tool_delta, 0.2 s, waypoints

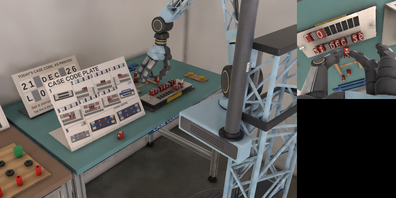R 44 717 1572, -8 100 -3, -89 -9 -45, 13, tips 0 -19 175, 30 94 176, 0 17 178, -30 94 176. Base. Camera 830, 0 48 88, 100 0 0

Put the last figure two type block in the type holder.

R568474516500504461487t500509496i500500500m500485494r500501500 B499500500
